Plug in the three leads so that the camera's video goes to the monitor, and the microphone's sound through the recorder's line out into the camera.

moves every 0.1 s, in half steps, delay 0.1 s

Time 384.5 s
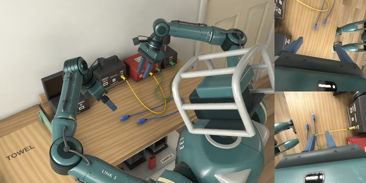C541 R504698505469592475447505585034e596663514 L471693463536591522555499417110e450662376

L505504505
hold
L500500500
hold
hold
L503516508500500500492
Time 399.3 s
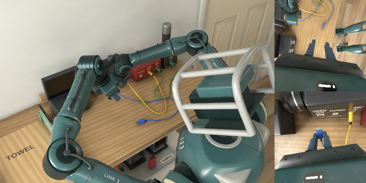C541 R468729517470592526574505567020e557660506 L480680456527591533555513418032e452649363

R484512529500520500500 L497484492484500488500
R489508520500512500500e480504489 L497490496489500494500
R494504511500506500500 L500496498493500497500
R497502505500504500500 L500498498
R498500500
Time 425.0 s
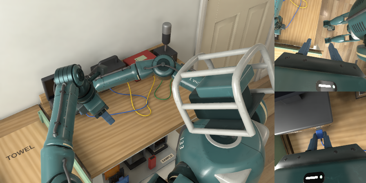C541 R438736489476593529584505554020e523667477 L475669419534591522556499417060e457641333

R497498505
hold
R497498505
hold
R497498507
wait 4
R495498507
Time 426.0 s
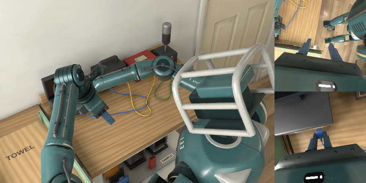C541 R438736489476593529584505555020e523668477 L475669419534591522556499417060e457641333

R493498509
R493498509
R492498511
R492498511
R492500511
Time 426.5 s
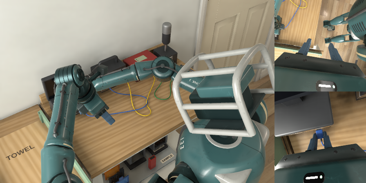C541 R437736490477593528584504554020e522669477 L475669419534591522556499417060e457641333

R493500509e501510504
R493498509
R493498509
hold
R493498509503500504500
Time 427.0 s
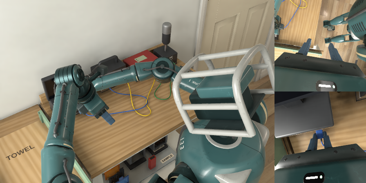C541 R437736490477593528584504554020e522670477 L475669419534591522556499417060e457641333

hold
hold
R495498509
R497498507
R497498505
R498498502
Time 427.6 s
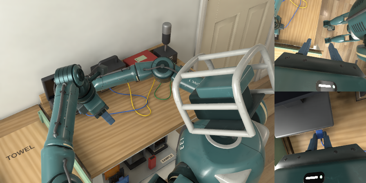C541 R437736490476593529584505554020e523670477 L475669419534591522556499417060e457641333

R500498500
R502498500
R502498498
hold
hold
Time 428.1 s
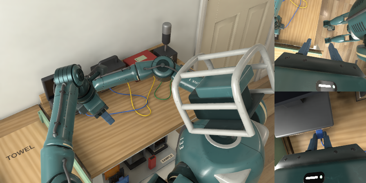C541 R437736490475592529584505554020e523669478 L475669419534591522556499417060e457641333

R500498500500500500515
R500498500500500500514
hold
hold
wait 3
R503486493
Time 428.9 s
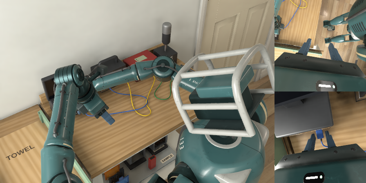C541 R437735490475592529584505554034e523669478 L475669419534591522556499417060e457641333

R508466487500500500503
R517448481
R525436478500500500516
R531426479
R536426482500500500518
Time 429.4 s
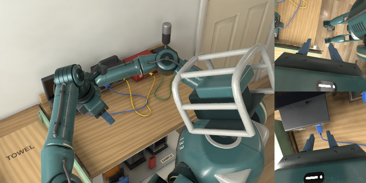C541 R440725486475592530584505554046e527661479 L475669419534591522556499417060e457641333

R537440490
R536458496498500498510
R537470502
R540474508500500498509
R545476513502498500500
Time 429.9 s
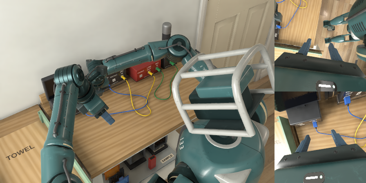C541 R450710484475592529584506555072e536650484 L475669419534591522556499417060e457641333

R547480517500496500507e545472527
R550482521500496500500
R552482524500494500507
R557482529500494498500
R562480535500494498506
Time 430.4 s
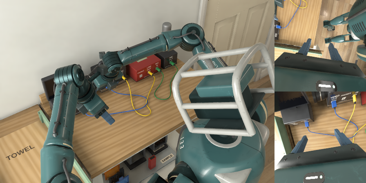C541 R464704489474592529581505558095e549644492 L475669419534591522556499417060e457641333

R565482540500492500500e574490533
R568486544500492500505
R568488548500492500500
R569490554500490500503
R574494561500488500500e590518530
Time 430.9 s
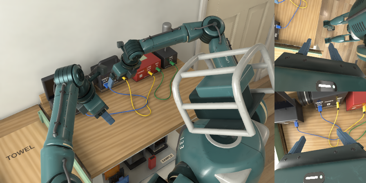C541 R482700500471592527577506564106e570643502 L475669419534591522556499417060e457641333

R577496565500490498500
R572496560500490500500
R563496553502492500500
R547498539502494498500
R531500528500496498500
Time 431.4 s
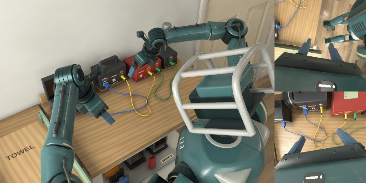C541 R502698516468592524570506571109e594650509 L475669419534591522556499417060e457641333

R515502516500498500500
R507502507
R502500500
hold
hold
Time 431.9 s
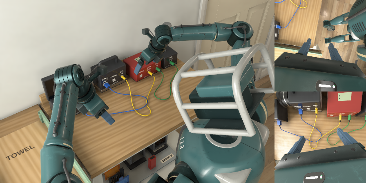C541 R506698520468592523568505573109e599653510 L475669419534591522556499417060e457641333

hold
hold
hold
hold
hold
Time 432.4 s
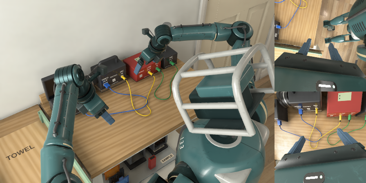C541 R506698520468592523569505573109e599653510 L475669419534591522556499417060e457641333

hold
hold
hold
hold
hold
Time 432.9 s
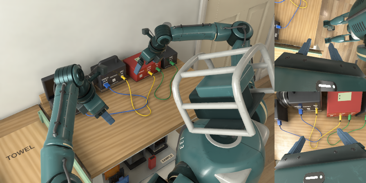C541 R506698520468592523569505573109e599653510 L475669419534591522556499417060e457641333

done
